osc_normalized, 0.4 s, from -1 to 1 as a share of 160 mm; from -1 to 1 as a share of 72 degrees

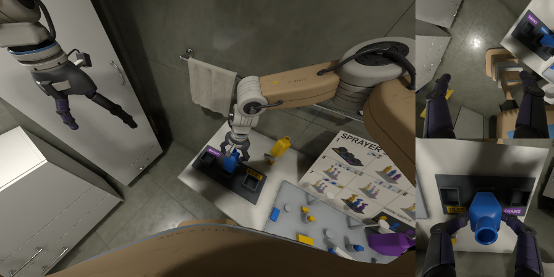R 384 -116 170, 0 1 -100, 58 82 1, 45, tips 0 -30 146, 0 31 146. L 342 258 426, 0 0 -100, 0 -100 0, 126, tips 0 75 146, 0 -74 147. Base. Camera 92 0 684, 61 -2 -79, -3 -100 0

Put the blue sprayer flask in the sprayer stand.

[-0.004, 0.006, -0.021, 0.007, 0.004, -0.007, 0.52, 0.000, 0.000, 0.000, 0.000, 0.000, 0.000, -0.002, -0.003, 0.001, 0.000, 0.000, 0.000, -1.00, 0.000, 0.000, 0.000, 0.000, 0.000, 0.000, 0.000, 0.003, 0.001]
